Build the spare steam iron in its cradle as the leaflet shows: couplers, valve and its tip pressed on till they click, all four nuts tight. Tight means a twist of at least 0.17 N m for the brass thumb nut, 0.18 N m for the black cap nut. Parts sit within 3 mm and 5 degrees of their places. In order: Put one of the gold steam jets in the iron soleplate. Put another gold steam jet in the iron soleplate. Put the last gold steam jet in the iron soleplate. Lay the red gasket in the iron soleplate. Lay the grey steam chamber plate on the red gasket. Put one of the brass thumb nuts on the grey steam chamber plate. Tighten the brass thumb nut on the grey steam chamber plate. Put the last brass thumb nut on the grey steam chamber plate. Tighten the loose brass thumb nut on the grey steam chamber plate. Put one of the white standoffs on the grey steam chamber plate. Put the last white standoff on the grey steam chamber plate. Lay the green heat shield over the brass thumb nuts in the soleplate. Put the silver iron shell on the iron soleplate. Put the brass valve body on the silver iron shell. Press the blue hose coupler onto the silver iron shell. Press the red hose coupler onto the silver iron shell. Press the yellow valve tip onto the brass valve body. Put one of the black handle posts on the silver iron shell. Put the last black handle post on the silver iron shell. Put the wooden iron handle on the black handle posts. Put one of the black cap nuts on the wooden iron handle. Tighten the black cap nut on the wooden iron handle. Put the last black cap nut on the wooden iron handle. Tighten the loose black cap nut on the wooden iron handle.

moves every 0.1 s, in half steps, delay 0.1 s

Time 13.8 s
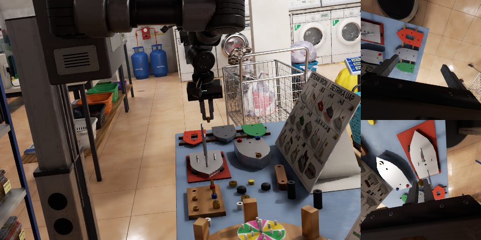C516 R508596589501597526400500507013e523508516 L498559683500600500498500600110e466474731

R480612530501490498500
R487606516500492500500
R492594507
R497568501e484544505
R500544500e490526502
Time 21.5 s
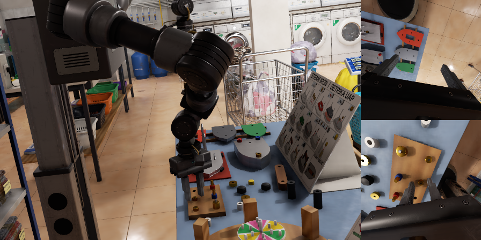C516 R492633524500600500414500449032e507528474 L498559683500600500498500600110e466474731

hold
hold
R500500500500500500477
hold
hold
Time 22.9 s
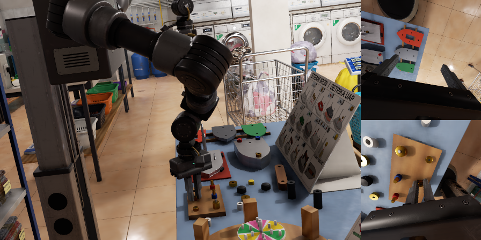C516 R492632524500600500414500449014e506530473 L498559683500600500498500600110e466474731

R502414501
R504400509500502500500
R508400524500506500500e537420533
R517412554500512500500
R527428582497516501500
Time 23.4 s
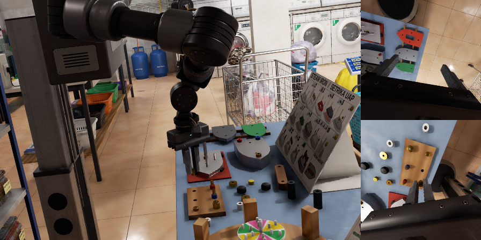C516 R493611527500600501413501451014e511516474 L498559683500600500498500600110e466474731

R533446601499522502500
R535454606500524500500
R533458605500524500500
R529458608500524500500
R524464610500524500500e516468603
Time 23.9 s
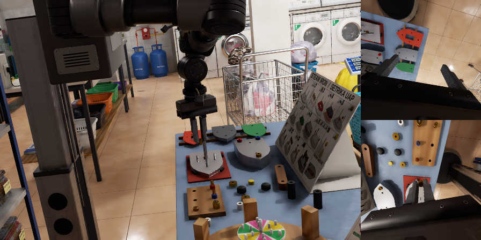C516 R501598551500600500405500469014e522504498 L498559684500600500498500600110e466474731

R518474613500524500500e509476608
R510482614501524498500e502484609
R503490615503524499500e494476614 Le500498500
R499508606503522499500e491488608
R496528593500520500500
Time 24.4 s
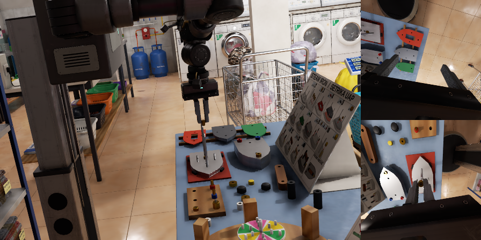C516 R505593579500600500401500489014e524497525 L498559684500600500498500600110e466474731

R494558567500514500500
R497584541501508498500e486582536
R499606515503504499500e485596515
R500614500e484592505
R500606496
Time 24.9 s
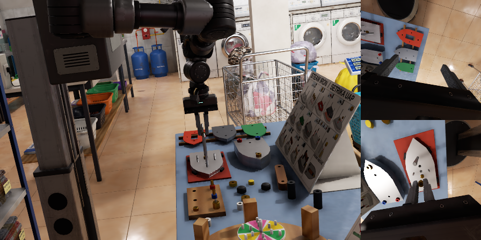C516 R504611591500600500400500498014e520510541 L498559684500600500498500600110e466474731

R498592499
R498566499
R500540500
R501518498
hold
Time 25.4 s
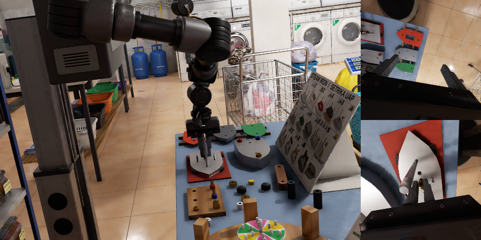C516 R504629591500600501400500498014e516525542 L498559684500600500498500600110e466474731

R499502497
hold
R500500500
R500500500
R500504500
R500506500
R500506500
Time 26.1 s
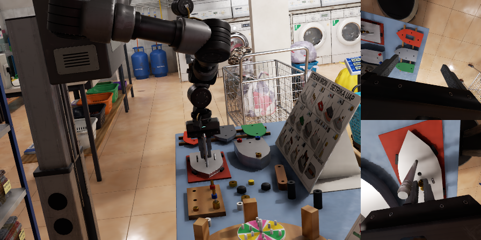C516 R504629591500600501400500498014e516526542 L498559684500600500498500600110e466474731

hold
R498502499
R498504499
hold
R501504498
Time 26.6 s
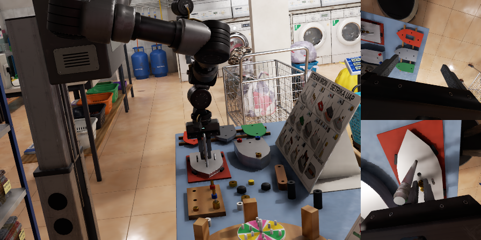C516 R504630591500600501400500498014e516527542 L498559684500600500498500600110e466474731

R501504498
R500504500
R500506500
R500510500e496514500
R500510500e494522495
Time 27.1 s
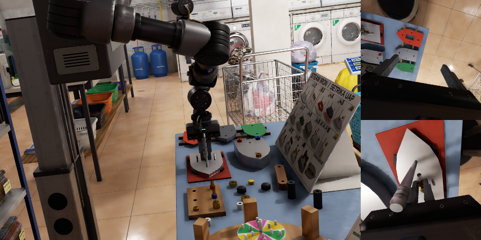C516 R504632591500600501400500498014e515528542 L498559684500600500498500600110e466474731

R498508499e495520493
R500500500e501494503
hold
hold
hold
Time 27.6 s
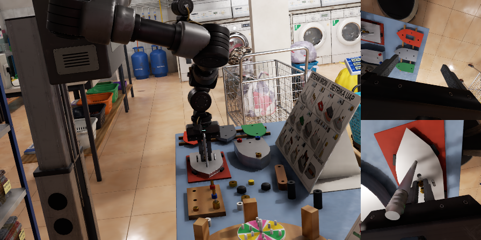C516 R504632591500600501400500498014e515529542 L498559683500600500498500600110e466474731

hold
hold
R501500498500500500514
R501500498500500500508
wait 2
R498494499
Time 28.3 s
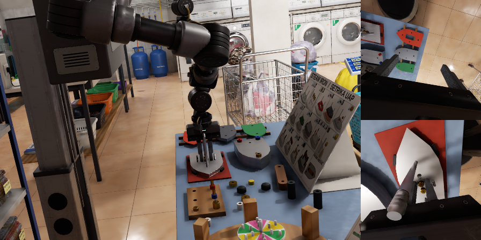C516 R504632591500600501400500498022e515529542 L498559684500600500498500600110e466474731

R498480499
R498456499
R498426499
R500400500
R500386500
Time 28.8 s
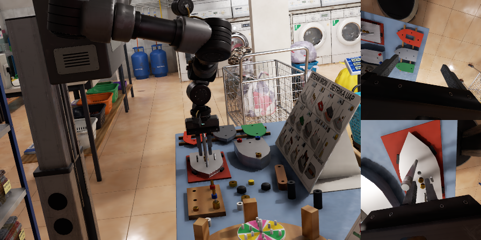C516 R504624591500600501400500498022e517524540 L498559684500600500498500600110e466474731

R499386493497502501500e520414492
R498396478497506501500e517418484
R494418461499510502500e516420470
R490448436499516502500e514438451
R488480415499524502511e513464437
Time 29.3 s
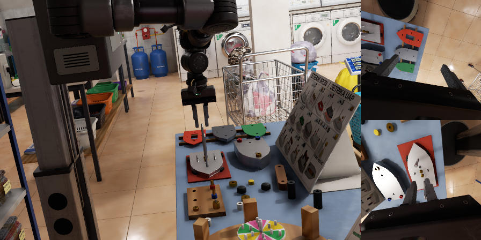C516 R503599588501600500400501501022e522504536 L498559684500600500498500600110e466474731

R488512399499528502500e511504415
R486530393500530500500e507528404
R486538389500530500500e501534399
R484542388500530500500
R483540390499530502500
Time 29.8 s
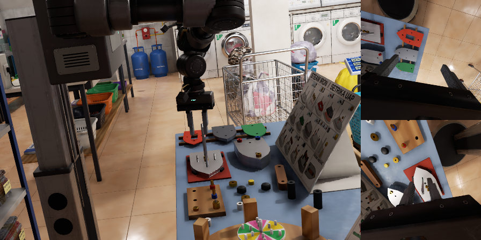C516 R500601564500600500403500524033e524504516 L498559683500600500498500600110e466474731

R482540391499530502500
R482538391500530500500
R483540390500530500500e465526387
R486540389498530499500e457524383
R487540392500528500500e445522381
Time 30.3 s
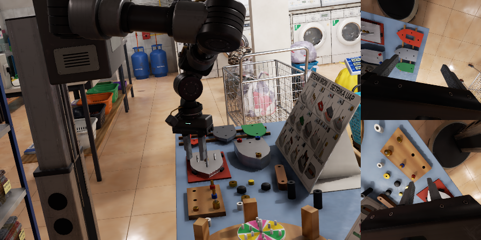C516 R495610537500600500412500548033e518512488 L498559684500600500498500600110e466474731

R488538394500528500500e435522382
R488540403500526500500e423532388
R490542420500522500500e425538406
R492542442500516500500
R498536470
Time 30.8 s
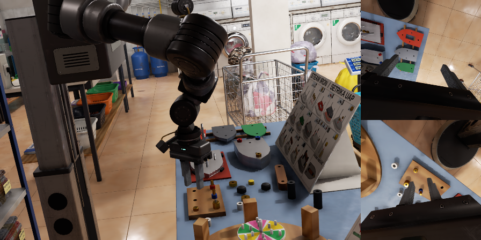C516 R492620513500600500425500567033e502519461 L498559683500600500498500600110e466474731

R500526491
R500514500
hold
hold
hold
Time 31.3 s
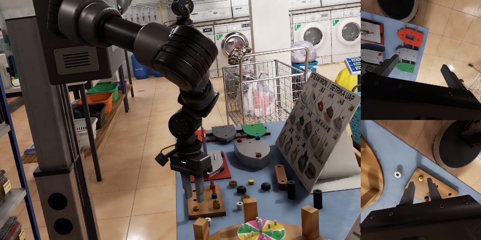C516 R492626509500600500428500569033e497523457 L498559684500600500498500600110e466474731

R498510499
R498518499
R500520500
R503514499
R501508498
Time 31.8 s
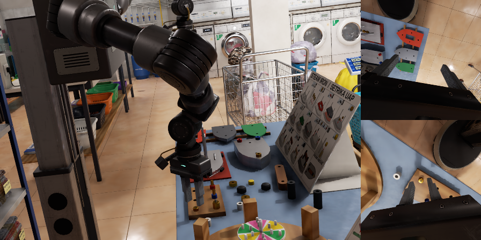C516 R492629509500600500428500569033e497524457 L498559684500600500498500600110e466474731

hold
hold
hold
R500508500
R498516499
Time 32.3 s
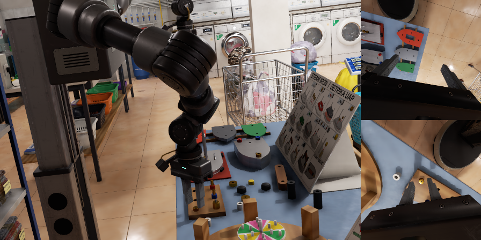C516 R492630508500600500428500569033e496525457 L498559683500600500498500600110e466474731

R497520501
R499518502500502500500
hold
R500504500
hold
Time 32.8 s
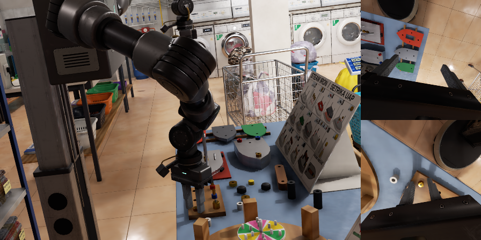C516 R491634509500600500428500570033e496528458 L498559684500600500498500600110e466474731

R498500499500500500477
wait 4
R500500500500500500494
hold
R500500500500500500504
hold
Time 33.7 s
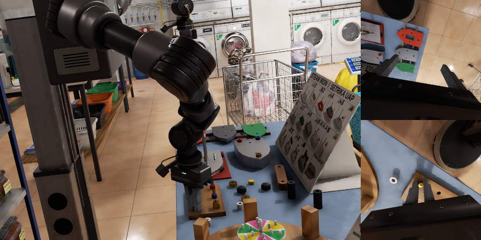C516 R491634509500600500428500570014e496528458 L498559683500600500498500600110e466474731

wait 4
R501486498
R499466497
R498436499
R498414504e518442496
R504396509500496500500e527426505
R510392519499492502500
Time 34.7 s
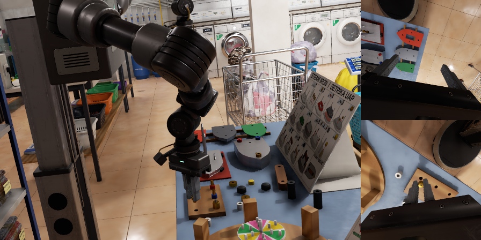C516 R491623509500600500428500570014e497521456 L498559683500600500498500600110e466474731

R527398539499484502500
R542408558497478501500
R551420572498472499500
R552430582500470500500
R544442593499468502500
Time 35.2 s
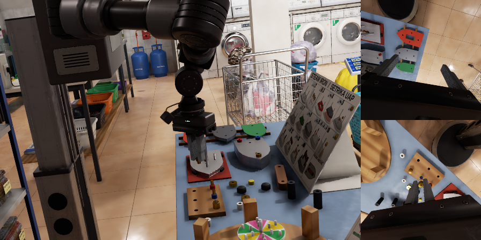C516 R499599519500600500419500559014e508503466 L498559683500600500498500600110e466474731

R537450603500468500500e552450608
R524468610500468500500
R513484613500468500500
R501498618500468500500
R494504619502470501500
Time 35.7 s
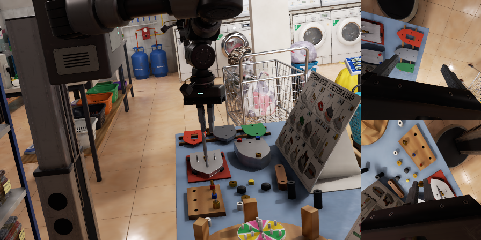C516 R507589544500600499406500535014e520494492 L498559683500600500498500600110e466474731

R490508619503470499500
R489512616501470498500e507510624
R488526609501472498500e500520617
R489544603500474500500e493534605
R494568580502480501500e488556584
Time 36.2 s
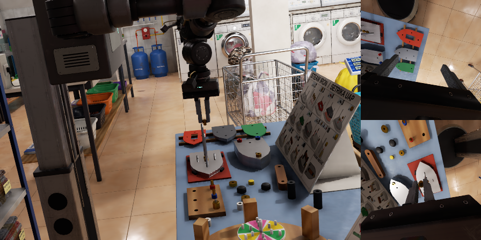C516 R505592572500600499400500510014e524497522 L498559683500600500498500600110e466474731

R499588558503484499500
R500606530501492498500
R498614512
R497606501
R498590499
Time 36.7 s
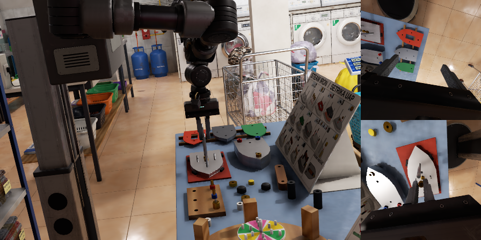C516 R504614586500600499400500498014e521514536 L498559684500600500498500600110e466474731

R499564497
R499542497e492524503
R499520497
hold
hold
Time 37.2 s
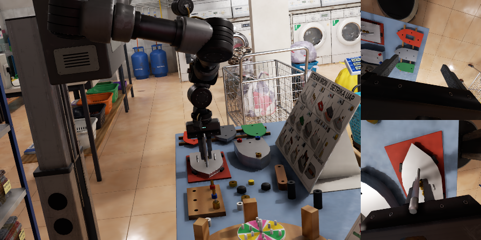C516 R504629586500600499400500498014e518525537 L498559684500600500498500600110e466474731

hold
R500502500500500500490
R499506502
R499508502
R500506500
hold
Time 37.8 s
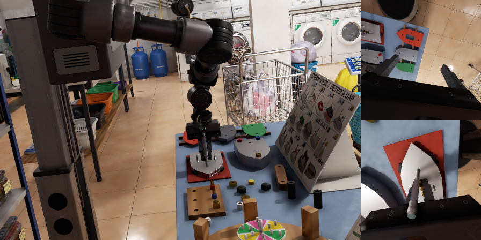C516 R504630586500600499400500498013e517526538 L498559684500600500498500600110e466474731

R499502497
R498504499
hold
R500504500
R500502500
